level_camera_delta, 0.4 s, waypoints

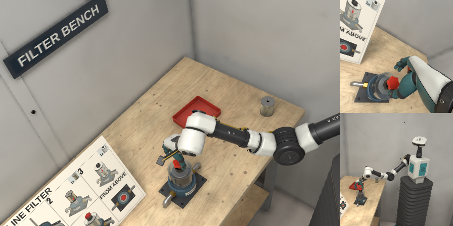R -110 1090 733, 0 100 -1, -54 1 84, 64, tips 11 5 124, 24 84 125, 7 84 125, -10 40 66, -21 39 60. Base. Camera 1254, -9 75 65, 99 12 0

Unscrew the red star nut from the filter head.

R509498486501522500487t504512500i500498500m500498500r500500499l500500499 B500500500
